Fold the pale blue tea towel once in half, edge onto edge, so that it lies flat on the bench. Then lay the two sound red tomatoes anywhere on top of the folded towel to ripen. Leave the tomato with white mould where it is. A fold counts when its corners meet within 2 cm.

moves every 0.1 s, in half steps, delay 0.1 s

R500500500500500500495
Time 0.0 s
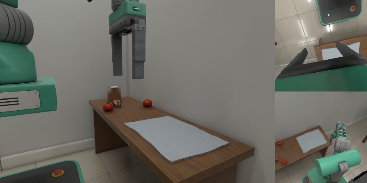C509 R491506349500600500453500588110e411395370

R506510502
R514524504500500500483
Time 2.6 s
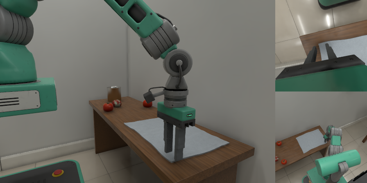C509 R524567361500600500454500589035e461429367

R500516500
R500506500
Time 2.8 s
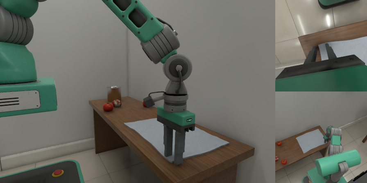C509 R524569361500600500454500589035e462431367

hold
hold
hold
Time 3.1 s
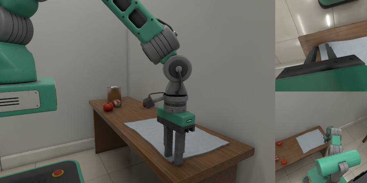C509 R524569361500600500454500589035e462432367

R500504500
R500506500
R500506500
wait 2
R499504502498500499492
R498504503498500499483
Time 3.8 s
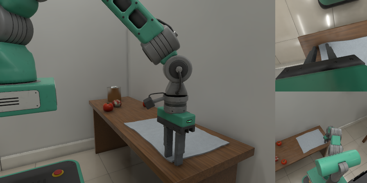C509 R524570361500600501454499589035e462432367

R497504505
R495504508500500500475
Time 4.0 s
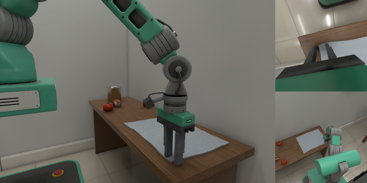C509 R524570361500600500454500589035e462432367

R494504510
R492504512500500500490
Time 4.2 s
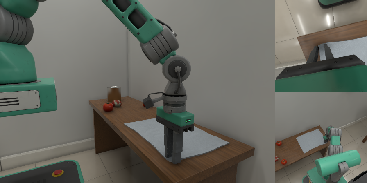C509 R523570361500600500453500589024e462431367

R494504510500500500495
R494504510499500502495
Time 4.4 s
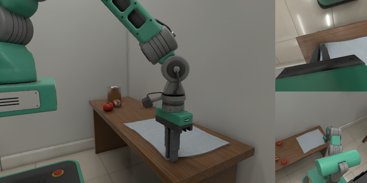C509 R523570363500600500454500589009e462431368

R495504508499500502495
R497504505500500500495
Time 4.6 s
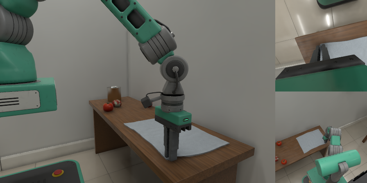C509 R522570363500600500454500589009e462431368

hold
hold
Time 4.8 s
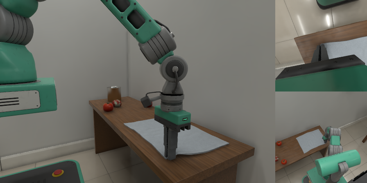C509 R522570364500600500454500589004e462431368

hold
hold
R497486505500500500490
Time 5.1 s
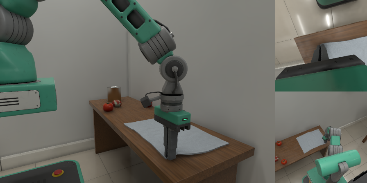C509 R522570364500600500454500589004e461431368

R494466510
R491438518
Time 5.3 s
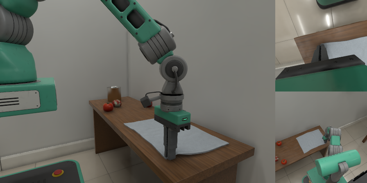C509 R522569364500600500454500589004e461430368

R488422526
R481414540
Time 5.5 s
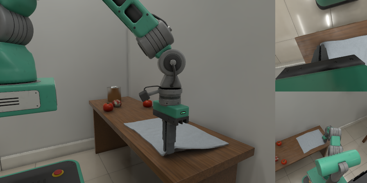C509 R521564366501600500454500589004e458426369

R474416552
R466426564
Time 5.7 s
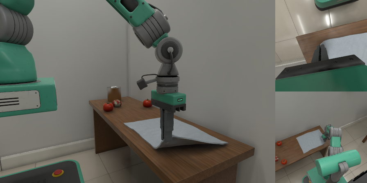C509 R519555369501600500454500589004e454420371

R461436572
R458448577
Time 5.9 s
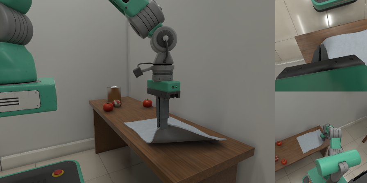C509 R516547375501600500454500589004e448415374

R461460577
R467472567
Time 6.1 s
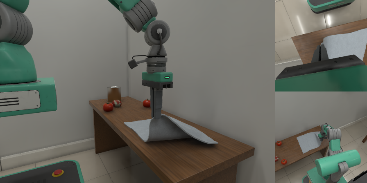C509 R512542383501600500454500589004e443410377

R474482548
R487490525
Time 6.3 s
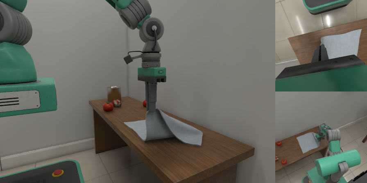C509 R508539390501600500454500589004e440408379

hold
hold
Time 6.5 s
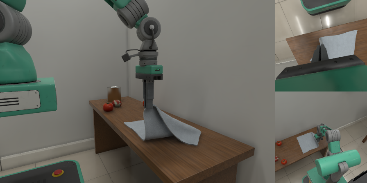C509 R507538393500600500454500589004e438407380

hold
R492498516
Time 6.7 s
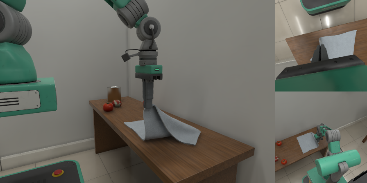C509 R507538393500600500454500589004e438407380

R484498537500504500500
R469498563500506500500
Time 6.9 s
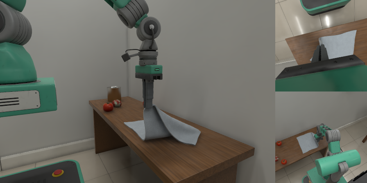C509 R506538394500600500454500589004e438407380

R461500580500508500500
R454508591500506500500
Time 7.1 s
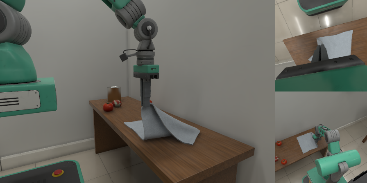C509 R505537397500600500455500589004e437406382

R454518594
R454536591501502503500
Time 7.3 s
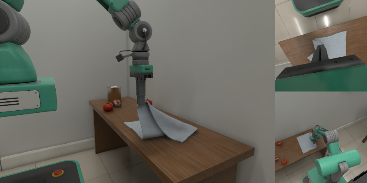C509 R499538408501600500458500591004e435406386

R457546586502502501500
R461560577
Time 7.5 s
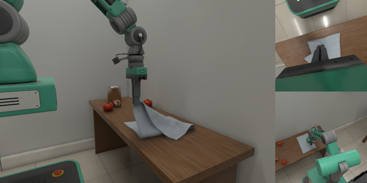C509 R494541417500600499458500591004e435407390

R467568567
R475568550
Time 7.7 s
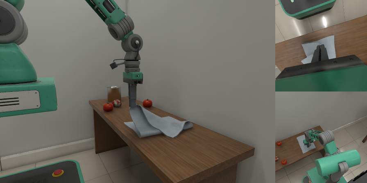C509 R490546425500600500459500591004e436410394

R483562534
R489554521
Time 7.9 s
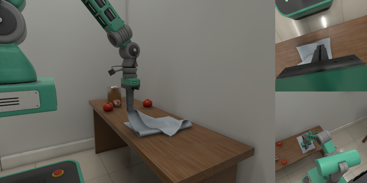C509 R488553431500600500459500591004e438413398

R493548515
R495544511
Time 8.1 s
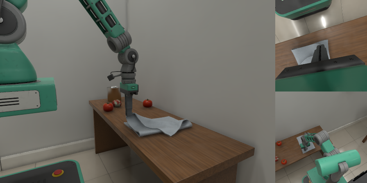C509 R486559433500600500459500591004e440417401

R497538508500502500514
R498524503
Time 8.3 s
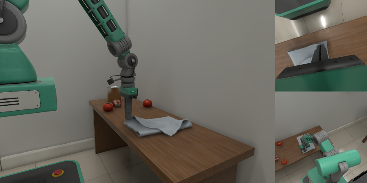C509 R486563434500600500459500591004e442419403

hold
hold
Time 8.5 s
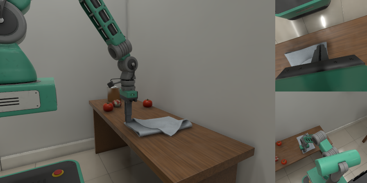C509 R485566435499600500460500592008e443421404

R502500501
hold
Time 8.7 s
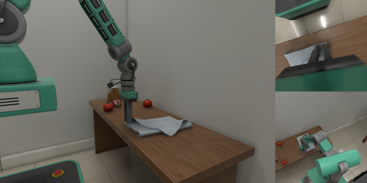C509 R486567435500600500460500592018e443421404

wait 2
R499484502500500500505
R498466503500500500516
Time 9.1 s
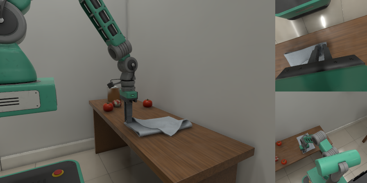C509 R486567435500600500460500592018e443422404

R505444503
R512436496500500500517
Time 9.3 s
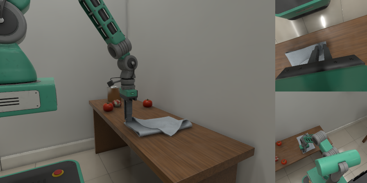C509 R485564435500600500460500592018e442420404

R537446479500508500500
R559464459500516500500
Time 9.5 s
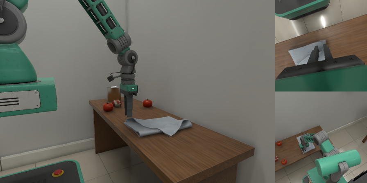C509 R486557435500600500460500592025e439416401

R577488442499520502500
R583502437500518500500
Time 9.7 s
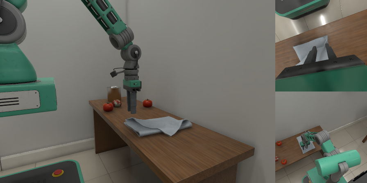C509 R490554433500600501463500593035e440415399

R586510436498518499500
R586510436498518499500
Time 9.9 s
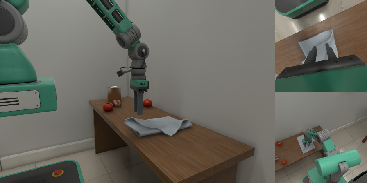C509 R500553425500600501470499596035e444417396

R584510435500518500500
R587510434500518500500
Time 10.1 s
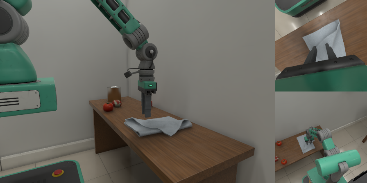C509 R506554421500600500475500597035e449419394

R583510437498518499500
R576508444498516499500
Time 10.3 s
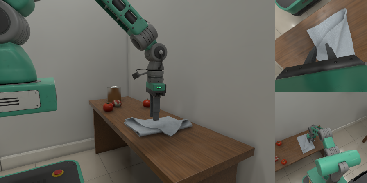C509 R517555413499600501483499598035e454423391

R559506455499514497500
R541504469501510498500
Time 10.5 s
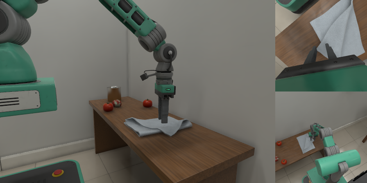C509 R525556407499600500488500599035e458427389

R522502483
hold
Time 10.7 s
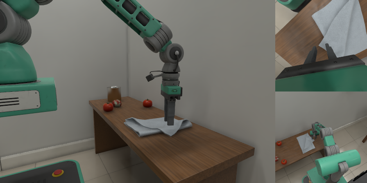C509 R529557404499600500492500600035e460429387

R500502500498500499500
hold
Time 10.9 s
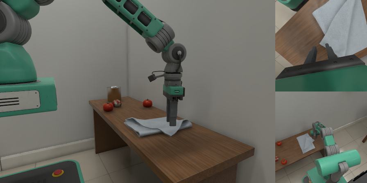C509 R531557403500600501493499600035e461429387

hold
R498516499
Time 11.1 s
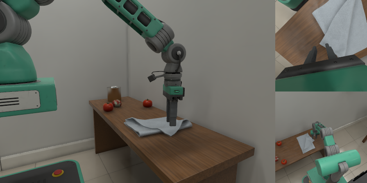C509 R531557403500600500493500600035e461429387

R498536499
R498552499500502500500
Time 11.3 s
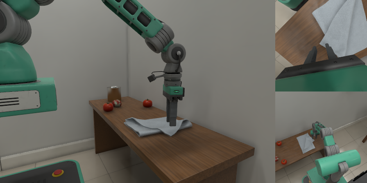C509 R530558403500600500493500600035e461430387

R500554500
R500546500
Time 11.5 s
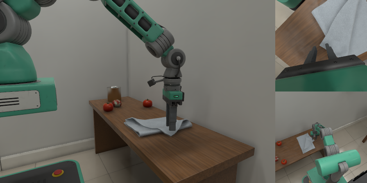C509 R530563403500600500493500600035e462433387

R500534500500500500492
R502516501
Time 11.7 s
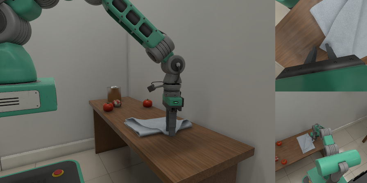C509 R530568403500600500494500600035e464436388

R501506503500500500483
R498504506
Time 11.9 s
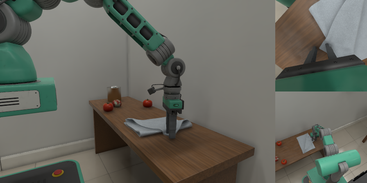C509 R530569403500600500494500600035e465437388

R499504509500500500476
R498504511
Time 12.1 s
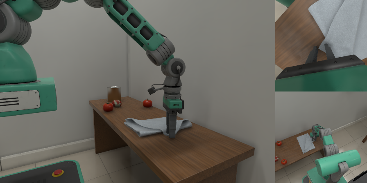C509 R530569403500600500494500600024e465437388

R498504511500500500492
R497504512
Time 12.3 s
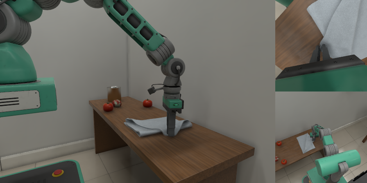C509 R531569404500600500494500600009e465438389

R495504511500500500495
hold
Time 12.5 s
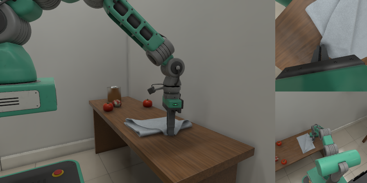C509 R530569405500600500494500600005e464438389

hold
hold
